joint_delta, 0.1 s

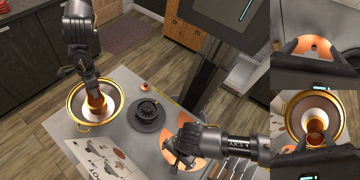R joints 97 19 -119 80 -64 11 -15, 594 -200 237, 0 0 -100, -22 -98 0, 54. L joints 70 26 -109 88 -62 -17 -23, 479 208 65, 0 0 -100, 10 -100 0, 110. Torso joints 864. Base. Camera 732 226 809, -39 -44 -81, -75 66 1

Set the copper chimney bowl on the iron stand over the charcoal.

R521503509586496483475484 L500502500503501498501500 B500500500
